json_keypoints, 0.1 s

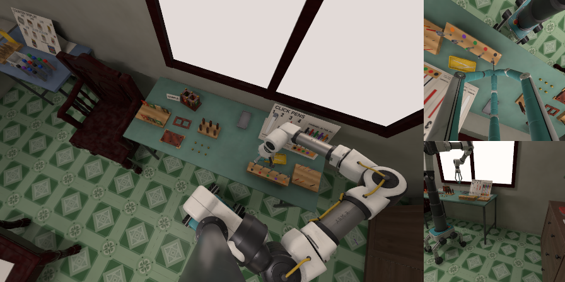R 410 -1 1018, 0 0 -100, -30 96 0, 0, tips 0 -8 199, 5 2 200, -5 2 199. Base. Head 39 69. Camera 19 29 2038, 28 23 -93, 63 -78 0
{"arm": {"points": [410.2, -1.1, 1137.8, 412.8, -10.3, 1017.8, 406.8, 8.9, 1017.9], "thumb": [0.0, -7.6, 199.3], "index": [5.2, 2.5, 199.7], "middle": [-5.5, 2.4, 199.5]}, "base": [0.0, 0.0, 0.000], "head": [0.683, 1.200]}

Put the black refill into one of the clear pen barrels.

{"arm": {"points": [410.1, -1.2, 1121.0, 412.8, -10.4, 1001.0, 406.9, 8.9, 1001.1], "thumb": [0.0, -4.6, 198.4], "index": [1.8, 0.0, 198.4], "middle": [-2.0, -0.3, 197.7]}, "base": [0.0, 0.2, 0.000]}
